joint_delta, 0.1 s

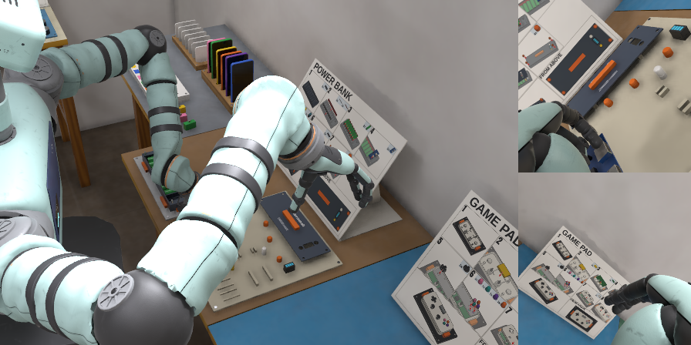R joints 112 80 -77 110 -120 95 -151, 478 -223 489, 0 0 -100, 100 0 0, 81, tips 13 -10 103, 18 89 104, 3 89 105. L joints 74 58 -115 122 37 -79 148, 391 227 51, 0 0 -100, -98 -21 0, 22, tips 13 -15 91, 14 -62 91, 6 -37 53. Torso joints 314. Base. Camera 218 -818 1064, 20 75 -63, 97 -24 2

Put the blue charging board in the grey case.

L486542490517461519491485t501491498i501508498m500500500 B500500500
